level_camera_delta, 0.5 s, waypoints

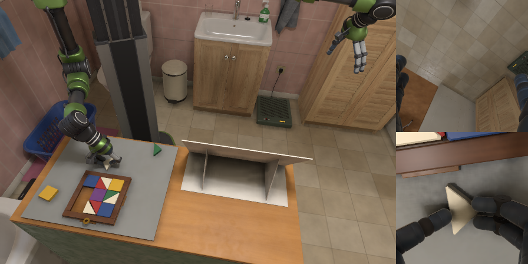R -349 878 581, -1 100 0, -98 -1 20, 21, tips 0 -20 129, 12 19 131, -12 19 131. L 571 509 823, 13 99 -6, -36 10 93, 126, tips 0 75 145, 12 -74 147, -12 -74 147. Base. Camera 897, 3 75 66, 100 -3 0

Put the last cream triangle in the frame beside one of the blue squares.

R500500500500500500481t500514492i500489494m500489495 L500500500 B500500500
